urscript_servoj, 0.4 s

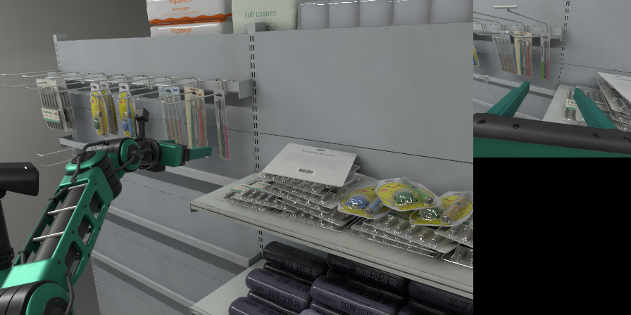R joints -20 -42 19 120 17 25 15, 570 156 167, 94 28 -21, 27 -96 -9, 101. Camera -167 -676 464, 71 64 -29, 66 -75 -6
servoj([-0.3573, -0.7406, 0.3400, 2.1010, 0.2898, 0.4345, 0.2604])
rq_move(54)

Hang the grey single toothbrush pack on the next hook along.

servoj([-0.2908, -0.7433, 0.5020, 2.2642, 0.3656, -0.0163, 0.3689])
rq_move(82)
